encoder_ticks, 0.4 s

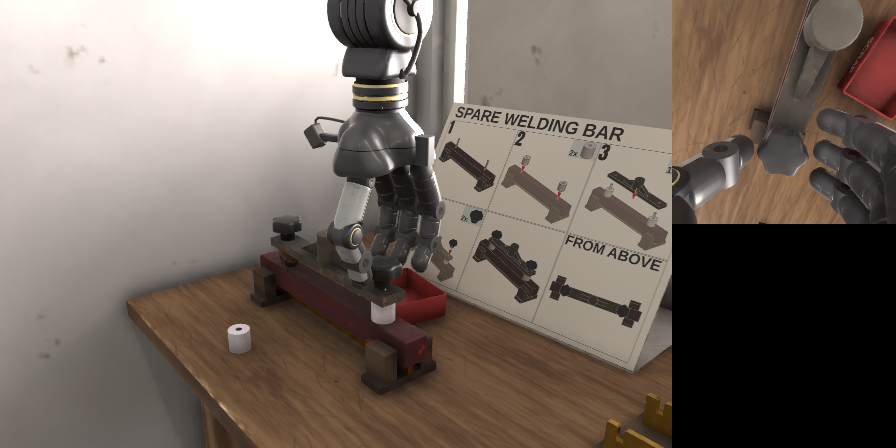R joints 35 47 -12 90 13 43 -9, 601 -504 144, 0 0 -100, 72 -70 0, 52, tips 0 -39 176, 30 36 178, 0 37 178, -30 36 178. Torso joints 580. Camera -69 -401 426, 94 -7 -33, -9 -100 -3
2443,2588,1909,3076,2198,2542,1951,52,0,-39,176,30,36,178,0,37,178,-30,36,178,580

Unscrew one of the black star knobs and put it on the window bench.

2358,2609,1783,3077,2328,2561,2383,52,0,-39,176,30,36,178,0,37,178,-30,36,178,580
